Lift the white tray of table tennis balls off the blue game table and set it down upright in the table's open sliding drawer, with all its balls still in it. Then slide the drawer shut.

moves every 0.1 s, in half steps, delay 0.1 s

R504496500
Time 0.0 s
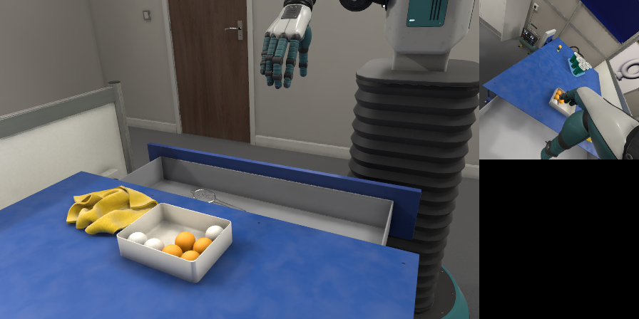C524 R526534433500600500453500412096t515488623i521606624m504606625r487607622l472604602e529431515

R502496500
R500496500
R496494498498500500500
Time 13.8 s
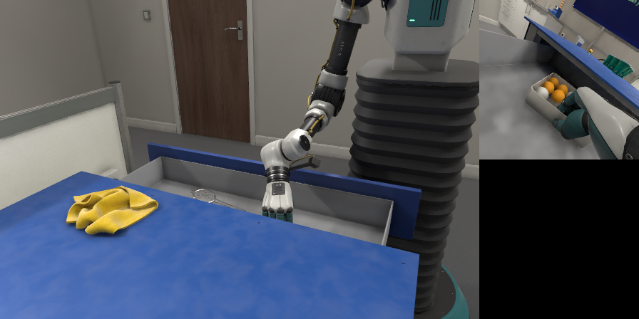C524 R525636439507597475486476404000t515541623i521553626m503551624r488548621l472551609e570572534

hold
hold
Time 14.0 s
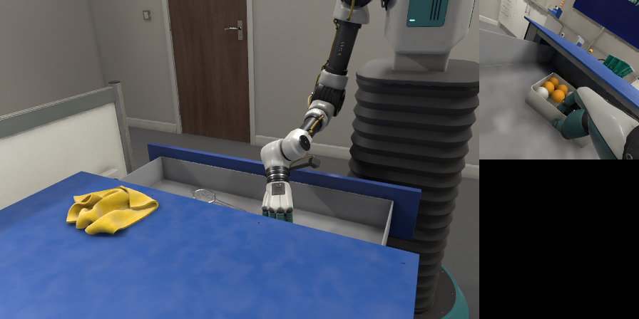C524 R525636439507597475486476404000t515541623i521553626m503551624r488548621l472551609e570572534

R500498500
hold
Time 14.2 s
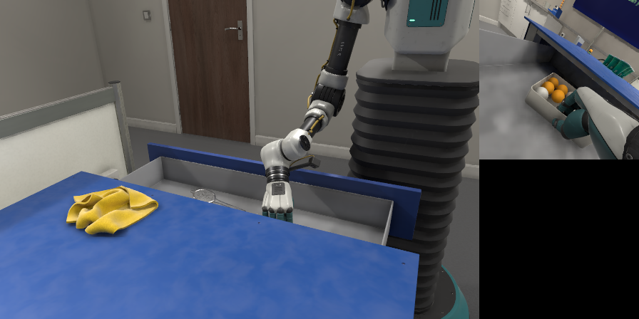C524 R525636439507597475486476404000t515541623i521553626m503551624r488548621l472551609e570572535

hold
hold
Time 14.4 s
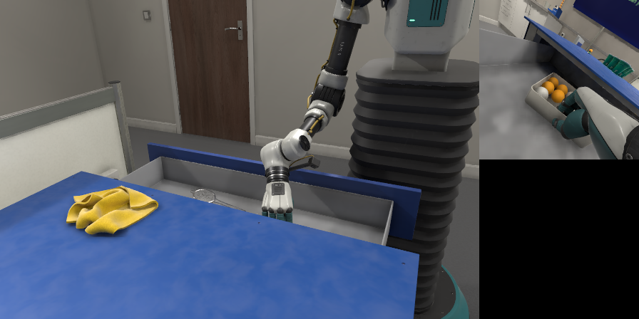C524 R524636439507597475486476404000t515541623i521553626m503551624r488548621l472551609e570572534

Rt499517493i499487494m501497498r501497499
Rt500501500i500499500m500499500r500499500
Rt500498500i500502500m500502500r500502500l500502500
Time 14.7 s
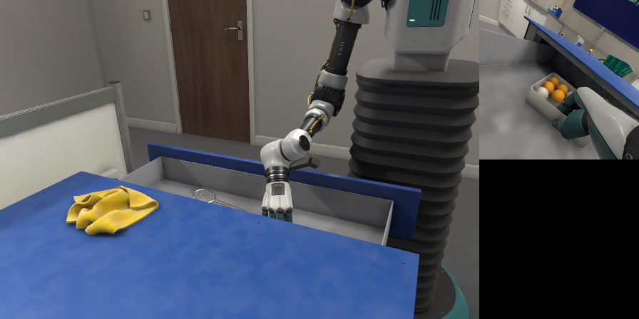C524 R524636439507597475486476404000t515540623i521553626m503551624r488548621l472551609e570572534

Rt500496500i500504500m499504500r500505500l500505500
Rt499490500i500514501m499512500r500515500l500516500
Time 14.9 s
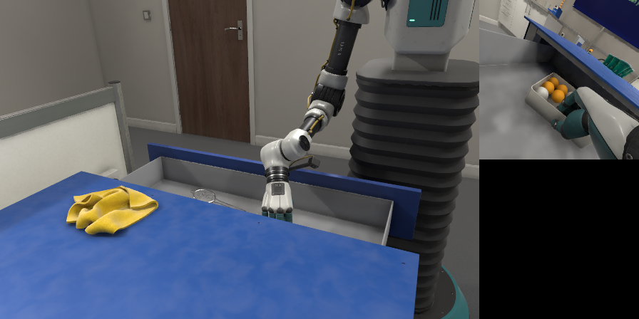C524 R524636439507597475486476404001t516538624i521555626m503552624r488549622l472552609e570572534

Rt499486500i500514499m500513501r500516500l500514500
Rt500492500i500508499m501510501l500509500
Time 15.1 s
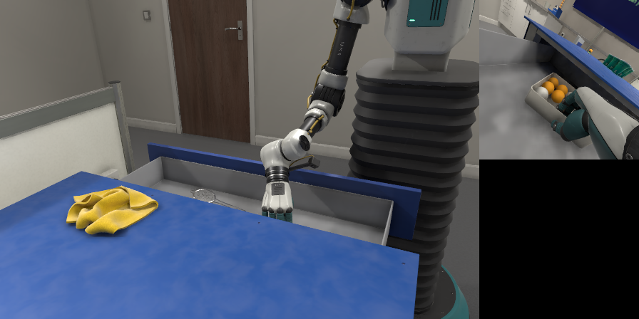C524 R524636439507597475486476404008t515535624i521560626m502556624r488555622l472558609e570572534

Ri500501499r500506500l501505500
Rm501502500
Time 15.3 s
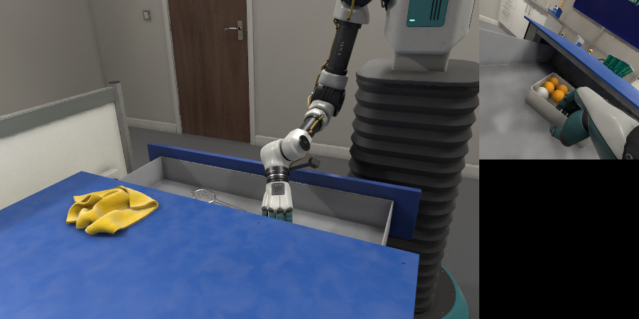C524 R524636439507597475486476404025t515526624i521568625m503565625r488565622l472566609e570572534

hold
R502494500l500501500
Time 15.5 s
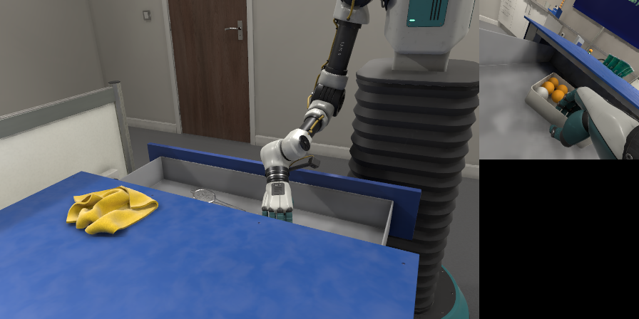C524 R524636439507597475486476404025t515527624i521567625m504567625r488567622l473569609e570572534

R502486502
R502470504
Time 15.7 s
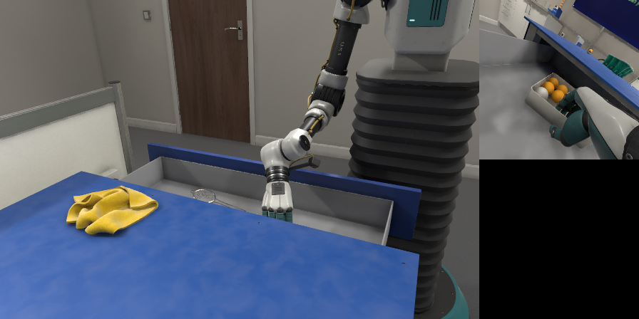C524 R525636439507597475486476404025t515527624i521567625m504567625r488567622l473569609e570572535

R502450504
R503434510502502500500
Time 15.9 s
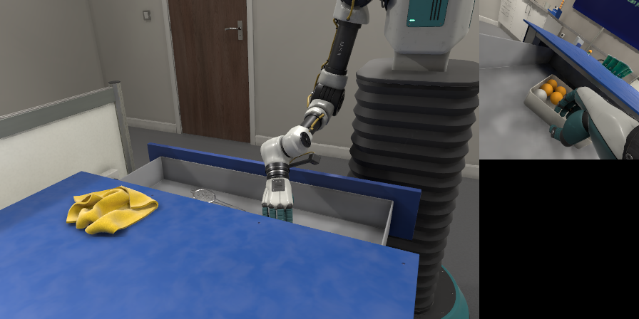C524 R525633439507597475486476404025t515527624i521567625m504567625r488567622l473569609e570572536

R503424518504504502500
R505422538508510505500
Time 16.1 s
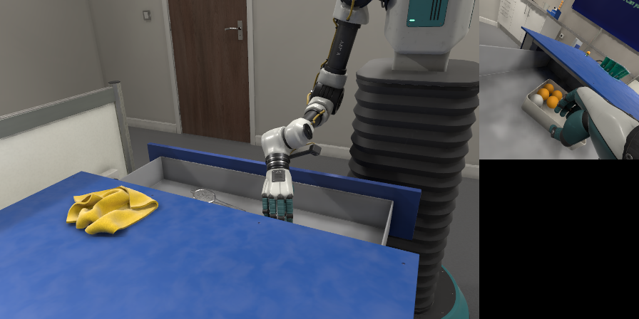C524 R525624441506597476484477404025t515527624i521567625m504567625r488567622l473569609e570572540

R504424558515518511500
R503430574519526515500
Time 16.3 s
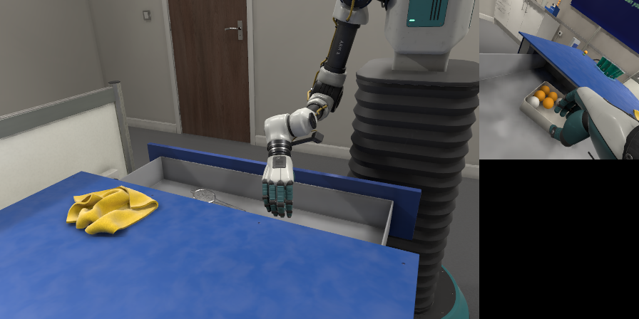C524 R525618445503598479481480404025t515527624i521567625m504567625r488567622l473569609e570571543

R502434580521528517500
R504440582523528514500
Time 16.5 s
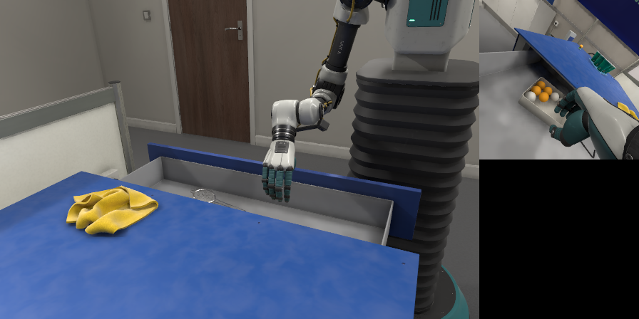C524 R525611453496599485473485405025t515527624i521567625m504567625r488567622l473569609e573570549

R506446584523528514500
R510456592519524513500
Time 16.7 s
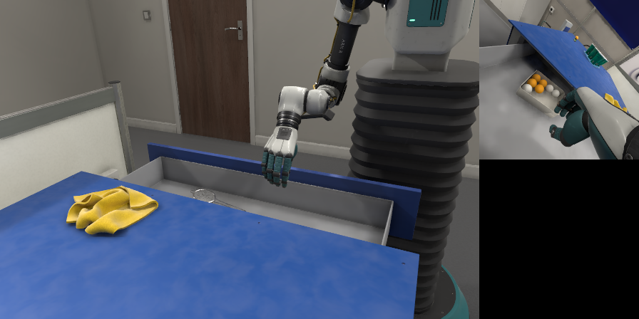C524 R525605462490599494465491407025t515527624i521567625m504567625r488567622l473569609e577569554

R517472601515520511500
R524486609513514509500
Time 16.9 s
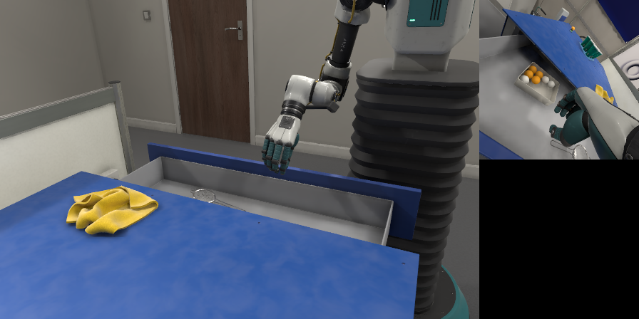C524 R526601475485599502456495410025t515527624i521567625m504567625r488567622l473569609e581564565

R528494610511512507500
R530498610510510505500
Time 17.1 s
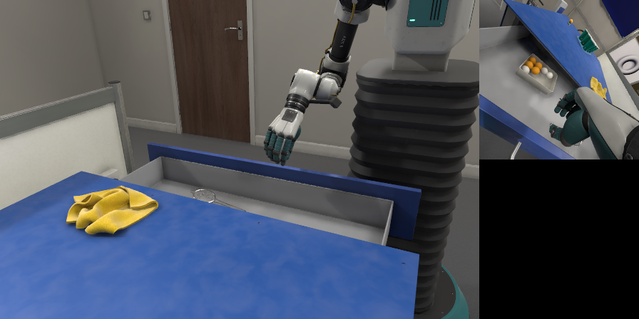C524 R528600484483598505453496412025t515527624i521567625m504567625r488567622l473569609e582561571

R528502610510512505500
R527514600508510505500
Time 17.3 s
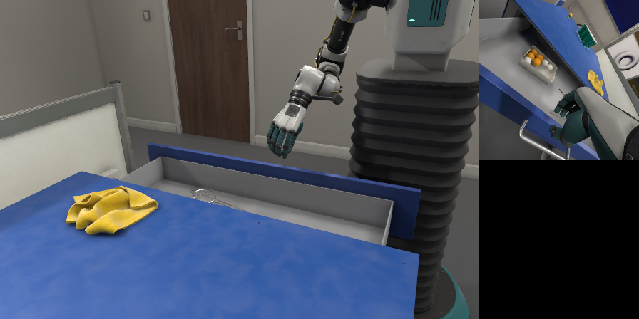C524 R531600495481598509450498414025t515527624i521567625m504567625r488567622l473569609e582552583

R524534589506506504500
R521556577504504502500
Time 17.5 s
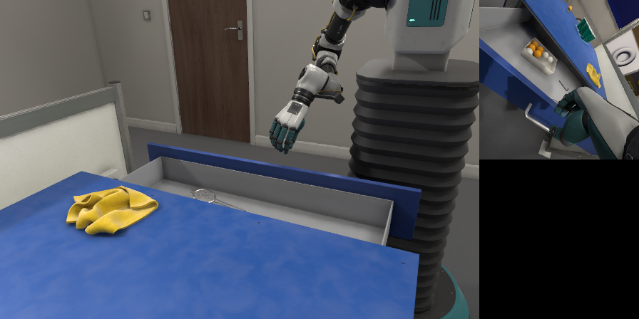C524 R533602506480597512447499415025t515527624i521567625m504567625r488567622l473569609e581541593

R518570563
R516576551
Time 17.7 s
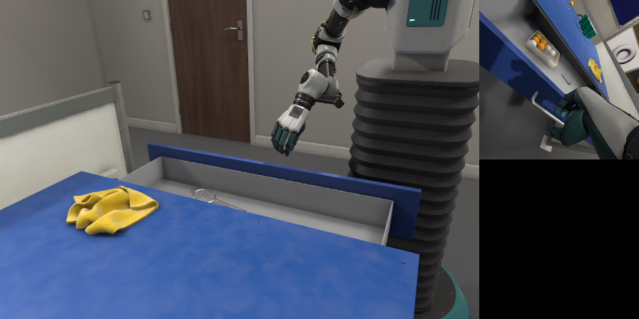C524 R535608514480597513446500416025t515527624i521567625m504567625r488567622l473569609e581534598

R509576541
R504576530
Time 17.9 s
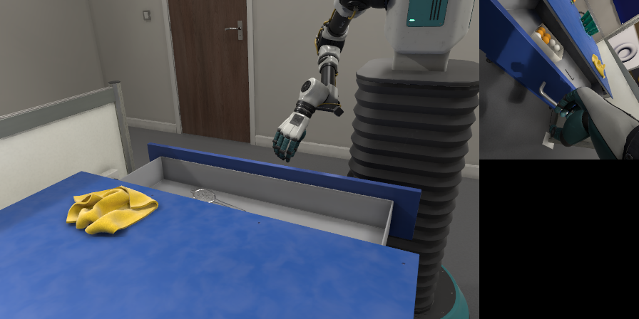C524 R537616519479597513446500416025t515527624i521567625m504567625r488567622l473569609e585532598

R503574516
R500564498
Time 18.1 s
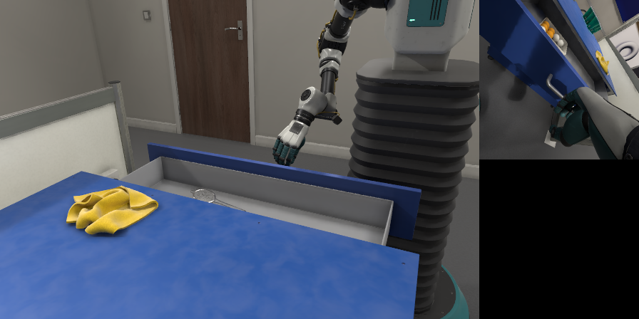C524 R537624522479597513446500416025t515527624i521567625m504567625r488567622l473569609e587534597

R493550480
R486532467
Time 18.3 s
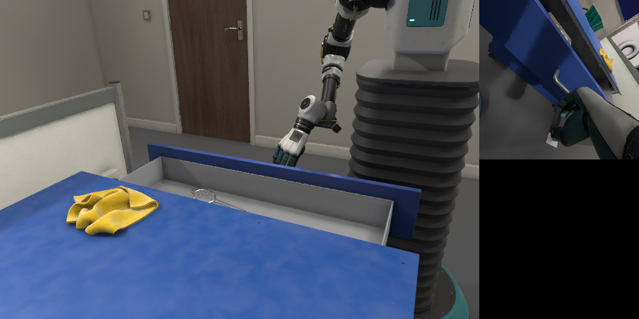C524 R536632521479597513446500416025t515527624i521567625m504567625r488567622l473569609e591541592

R481514461
R481502459
